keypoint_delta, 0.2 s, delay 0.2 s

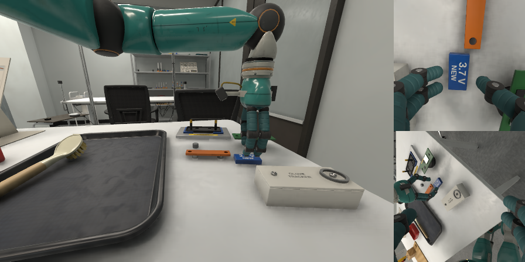R 369 -36 128, -47 77 44, 56 64 -52, 109, tips 0 -64 145, 12 63 146, -12 62 147. L 121 130 314, -1 100 0, 6 0 100, 42, tips 0 30 145, 12 -29 147, -12 -29 147. Base. Head 22 17. Camera 923, 0 29 96, 100 0 0

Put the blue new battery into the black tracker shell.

R500500500497497502502502497t500500500i500500500m500499500 L501505500501501504501501495t500500500i500500500 E501500
